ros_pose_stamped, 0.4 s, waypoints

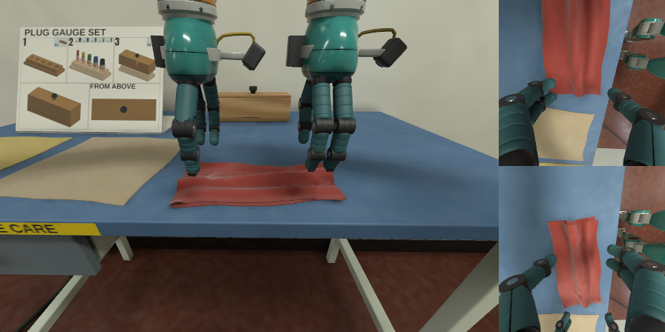R 460 -89 934, -1 0 -100, -100 1 1, 75, tips 0 -47 145, 12 45 146, -12 45 146. L 456 70 933, 0 3 -100, -100 0 0, 77, tips 0 48 145, 12 -46 147, -12 -46 147. Base. Head 0 29. Camera 198 0 1043, 88 0 -48, 0 -100 0
right_pose: {position: {x: 0.4598, y: -0.0894, z: 0.9343}, orientation: {x: 0.704, y: -0.710, z: -0.006, w: 0.003}}
right_gripper: {position: 0.0745}
right_thumb: {thumb_x: 0.0000, thumb_y: -0.0466, thumb_z: 0.1451}
right_index: {index_x: 0.0115, index_y: 0.0451, index_z: 0.1465}
right_middle: {middle_x: -0.0115, middle_y: 0.0449, middle_z: 0.1464}
left_pose: {position: {x: 0.4562, y: 0.0698, z: 0.9328}, orientation: {x: -0.708, y: 0.706, z: 0.012, w: 0.012}}
left_gripper: {position: 0.0769}
left_thumb: {thumb_x: 0.0000, thumb_y: 0.0479, thumb_z: 0.1454}
left_index: {index_x: 0.0115, index_y: -0.0462, index_z: 0.1466}
left_middle: {middle_x: -0.0115, middle_y: -0.0461, middle_z: 0.1465}
base: {forward: 0.0000, left: 0.0000, turn_left: 0.000}
head: {pan: 0.001, tilt: 0.499}

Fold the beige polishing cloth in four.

right_pose: {position: {x: 0.4866, y: -0.0904, z: 0.9343}, orientation: {x: 0.704, y: -0.710, z: -0.006, w: 0.003}}
right_gripper: {position: 0.0428}
right_thumb: {thumb_x: 0.0000, thumb_y: -0.0285, thumb_z: 0.1452}
right_index: {index_x: 0.0115, index_y: 0.0275, index_z: 0.1465}
right_middle: {middle_x: -0.0115, middle_y: 0.0274, middle_z: 0.1465}
left_pose: {position: {x: 0.4844, y: 0.0765, z: 0.9331}, orientation: {x: -0.708, y: 0.706, z: 0.013, w: 0.012}}
left_gripper: {position: 0.0461}
left_thumb: {thumb_x: 0.0000, thumb_y: 0.0309, thumb_z: 0.1455}
left_index: {index_x: 0.0115, index_y: -0.0286, index_z: 0.1467}
left_middle: {middle_x: -0.0115, middle_y: -0.0286, middle_z: 0.1466}
head: {pan: 0.002, tilt: 0.498}
